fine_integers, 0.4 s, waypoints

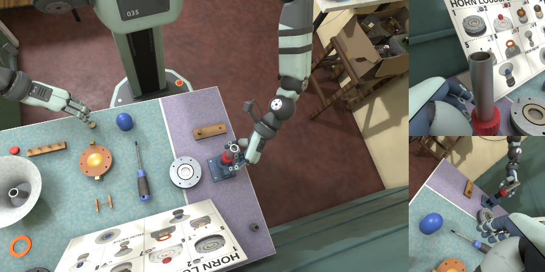R 336 -282 199, 0 0 -100, 48 88 0, 81, tips 13 -10 103, 18 89 104, 3 89 105, -11 90 102. L 592 84 124, -22 -64 -74, -95 32 0, 34, tips 13 -8 105, 13 -71 106, 6 -36 62, -8 -34 55. Base. Camera 713 -121 807, -28 22 -93, 38 92 10
33599,-28195,19929,7712,30434,-37,8060,1252,-1027,10332,1775,8898,10428,331,8947,10526,-1055,8989,10218,59220,8427,12413,14493,-20155,5550,3353,1278,-759,10472,1275,-7124,10578,560,-3620,6192,-824,-3390,5546,0,0,0

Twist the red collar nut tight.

33607,-28216,19923,7714,30434,-25,8060,1252,-1025,10332,1776,8897,10428,329,8946,10527,-1056,8988,10219,59065,8507,12516,19583,-16518,7464,3341,1321,-697,10468,1338,-7164,10571,559,-3699,6105,-822,-3390,5556,-22,6,-1
